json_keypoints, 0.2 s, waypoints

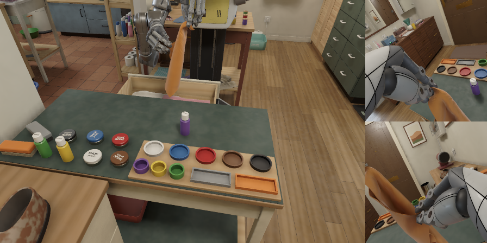R 584 -134 1010, 56 71 -43, 83 -50 24, 0, tips 17 42 136, 27 54 136, 6 54 137, -11 52 131. L 637 -40 1125, 31 3 -95, -67 -70 -25, 0, tips 19 -52 133, 28 -57 137, 6 -44 131, -11 -51 131. Base. Camera 1506 62 1376, -77 -11 -63, -15 99 0
{"right": {"points": [517.3, -219.3, 1061.7, 575.7, -128.6, 1008.1, 592.3, -138.7, 1012.9], "thumb": [17.0, 41.9, 135.9], "index": [27.1, 53.6, 135.6], "middle": [6.4, 53.8, 136.8], "ring": [-10.9, 51.7, 130.9]}, "left": {"points": [599.4, -43.8, 1238.4, 630.2, -46.7, 1122.1, 643.6, -32.7, 1127.0], "thumb": [18.9, -52.3, 132.9], "index": [28.5, -57.3, 136.7], "middle": [5.6, -43.9, 131.3], "ring": [-11.1, -51.4, 131.5]}, "base": [0.0, 0.0, 0.000]}

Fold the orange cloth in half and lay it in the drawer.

{"right": {"points": [519.4, -225.3, 1088.0, 570.4, -137.4, 1023.5, 587.7, -146.3, 1028.1], "thumb": [19.0, 58.8, 130.8], "index": [23.4, 44.2, 132.1], "middle": [6.2, 47.9, 133.5], "ring": [-10.9, 52.0, 131.3]}, "left": {"points": [591.7, -23.1, 1227.9, 626.7, -36.5, 1113.5, 641.2, -23.6, 1118.2], "thumb": [22.0, -78.4, 118.8], "index": [19.7, -34.8, 127.1], "middle": [5.5, -42.4, 130.3], "ring": [-11.1, -52.3, 131.5]}, "base": [0.0, 0.1, 0.000]}
